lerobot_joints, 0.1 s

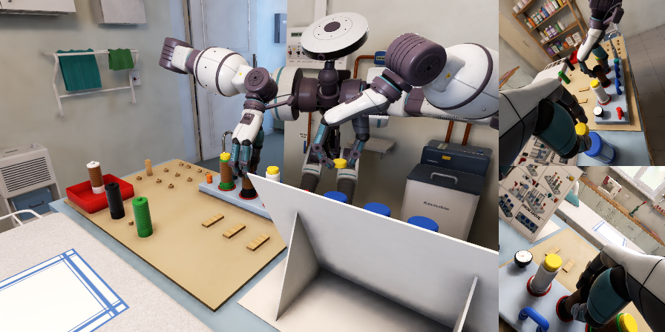R joints -21 133 67 126 71 -75 89, 684 -131 127, 0 0 -100, 99 -14 0, 28, tips 21 32 153, 30 80 155, 6 83 154. L joints 132 47 -75 96 113 -76 -27, 745 127 213, 0 0 -100, -21 98 0, 22, tips 22 -37 153, 30 -79 154, 6 -80 154. Torso joints 279. Base. Camera 1444 192 479, -85 -36 -38, -38 92 -2
{"right_j1.pos": -21.2, "right_j2.pos": 132.9, "right_j3.pos": 66.6, "right_j4.pos": 125.8, "right_j5.pos": 70.8, "right_j6.pos": -75.5, "right_j7.pos": 88.9, "right_grip.pos": 24, "right_thumb_x.pos": 20.9, "right_thumb_y.pos": 32.3, "right_thumb_z.pos": 152.9, "right_index_x.pos": 29.9, "right_index_y.pos": 79.8, "right_index_z.pos": 154.9, "right_middle_x.pos": 5.8, "right_middle_y.pos": 82.6, "right_middle_z.pos": 154.0, "left_j1.pos": 131.6, "left_j2.pos": 47.4, "left_j3.pos": -74.6, "left_j4.pos": 95.7, "left_j5.pos": 113.0, "left_j6.pos": -75.9, "left_j7.pos": -27.4, "left_grip.pos": 19, "left_thumb_x.pos": 21.8, "left_thumb_y.pos": -36.7, "left_thumb_z.pos": 153.4, "left_index_x.pos": 30.2, "left_index_y.pos": -78.6, "left_index_z.pos": 154.3, "left_middle_x.pos": 6.1, "left_middle_y.pos": -80.2, "left_middle_z.pos": 153.9, "t1.pos": 279.4, "forward.pos": 0.0, "left.pos": 0.0, "turn_left.pos": 0.0}

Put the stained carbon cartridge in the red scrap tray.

{"right_j1.pos": -20.5, "right_j2.pos": 132.7, "right_j3.pos": 67.4, "right_j4.pos": 125.5, "right_j5.pos": 72.1, "right_j6.pos": -76.1, "right_j7.pos": 88.0, "right_grip.pos": 11, "right_thumb_x.pos": 23.9, "right_thumb_y.pos": 55.8, "right_thumb_z.pos": 146.4, "right_index_x.pos": 29.1, "right_index_y.pos": 63.3, "right_index_z.pos": 149.3, "right_middle_x.pos": 6.2, "right_middle_y.pos": 75.7, "right_middle_z.pos": 151.8, "left_j1.pos": 131.6, "left_j2.pos": 47.4, "left_j3.pos": -74.6, "left_j4.pos": 95.7, "left_j5.pos": 113.0, "left_j6.pos": -75.9, "left_j7.pos": -27.4, "left_grip.pos": 6, "left_thumb_x.pos": 23.8, "left_thumb_y.pos": -51.6, "left_thumb_z.pos": 149.4, "left_index_x.pos": 29.7, "left_index_y.pos": -69.2, "left_index_z.pos": 151.6, "left_middle_x.pos": 6.5, "left_middle_y.pos": -73.7, "left_middle_z.pos": 151.4, "t1.pos": 280.1, "forward.pos": -0.1, "left.pos": 0.0, "turn_left.pos": 0.0}
